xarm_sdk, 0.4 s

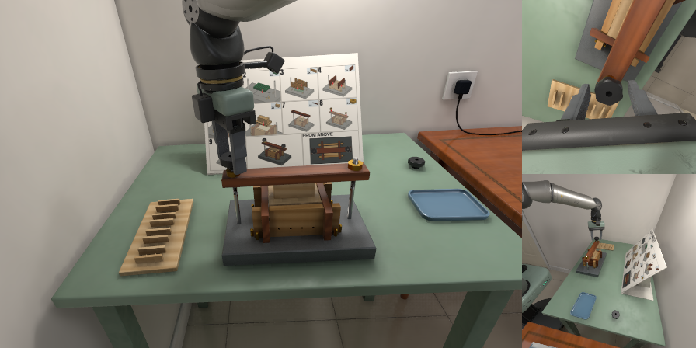R 425 437 932, 0 0 -100, -87 -49 0, 54. Base. Camera -19 381 1156, 87 2 -50, -1 -100 -6
arm.set_servo_cartesian([425.4, 437.4, 931.7, -179.9, 0.0, -61.0])
arm.set_gripper_position(415)
base.move(0.0, 0.0, 0.0)

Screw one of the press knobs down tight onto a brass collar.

arm.set_servo_cartesian([425.7, 437.3, 931.7, -180.3, 0.1, -33.0])
